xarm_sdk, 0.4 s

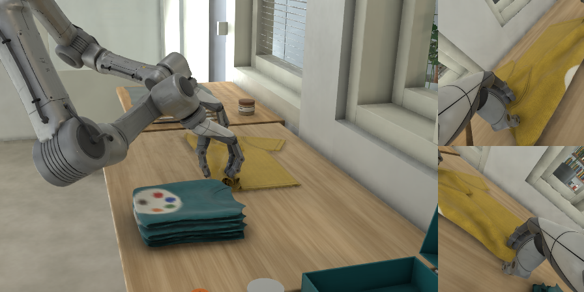R 549 -139 40, 0 0 -100, 100 0 0, 37, tips 14 24 134, 25 77 135, 6 78 135, -11 78 131. L 618 196 22, 3 -1 -100, -93 38 -3, 33, tips 15 -26 134, 25 -75 136, 7 -76 135, -11 -76 131. Base. Camera 210 -1319 532, 26 91 -33, 96 -27 1
right.set_servo_cartesian([549.1, -139.4, 40.0, 180.0, -0.2, 89.9])
right.set_gripper_position(303)
right.move_thumb(14.3, 24.4, 133.9)
right.move_index(24.6, 77.5, 135.3)
right.move_middle(6.3, 77.6, 135.4)
right.move_ring(-11.2, 78.3, 131.4)
left.set_servo_cartesian([618.3, 196.4, 22.0, -178.5, 0.1, -112.2])
left.set_gripper_position(270)
left.move_thumb(14.6, -26.3, 134.3)
left.move_index(24.6, -74.5, 135.8)
left.move_middle(6.6, -76.3, 135.4)
left.move_ring(-11.4, -75.8, 131.5)
base.move(0.0, 0.0, 0.0)

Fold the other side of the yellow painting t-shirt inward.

right.set_servo_cartesian([549.1, -139.5, 39.9, 180.0, -0.1, 89.9])
right.move_thumb(14.0, 24.4, 133.8)
right.move_index(24.6, 76.8, 135.3)
right.move_middle(6.4, 77.5, 135.4)
right.move_ring(-11.2, 78.6, 131.4)
left.set_servo_cartesian([618.3, 196.4, 21.9, -178.5, 0.1, -112.2])
left.set_gripper_position(155)
left.move_thumb(16.0, -32.9, 134.2)
left.move_index(24.6, -65.3, 135.8)
left.move_middle(6.6, -68.2, 135.3)
left.move_ring(-11.4, -67.9, 131.5)
